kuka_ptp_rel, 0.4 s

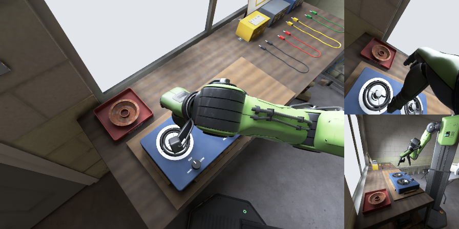R joints -2 28 133 -105 50, 407 -312 269, 0 -1 -100, 73 -68 1, 72, tips 15 -12 123, 15 105 124, 7 43 74, -10 40 66. Torso joints 896. Base. Camera 357 -104 696, 12 -46 -88, -97 -23 -2

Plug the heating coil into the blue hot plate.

END
